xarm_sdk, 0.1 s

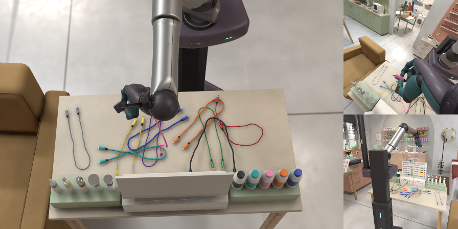R 467 -335 1375, 2 -37 -93, -100 -6 0, 1, tips 18 35 105, 19 57 107, 7 45 63, -10 43 56, -22 42 51. Base. Camera 1097 -319 2581, -44 8 -90, 22 98 -1
arm.set_servo_cartesian([466.9, -334.7, 1374.6, -179.9, -21.8, -86.4])
arm.set_gripper_position(7)
arm.move_thumb(18.1, 35.2, 105.4)
arm.move_index(19.0, 56.9, 107.4)
arm.move_middle(6.6, 45.1, 62.8)
arm.move_ring(-10.0, 43.1, 56.2)
arm.move_little(-22.1, 41.7, 50.7)
base.move(0.0, 0.0, 0.0)

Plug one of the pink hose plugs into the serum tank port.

arm.set_servo_cartesian([466.9, -334.6, 1374.7, -179.9, -21.8, -86.4])
arm.set_gripper_position(0)
arm.move_thumb(20.6, 53.5, 94.8)
arm.move_index(22.5, 38.1, 94.3)
arm.move_middle(6.6, 45.1, 62.7)
arm.move_ring(-10.1, 43.3, 56.1)
arm.move_little(-21.5, 41.8, 51.3)
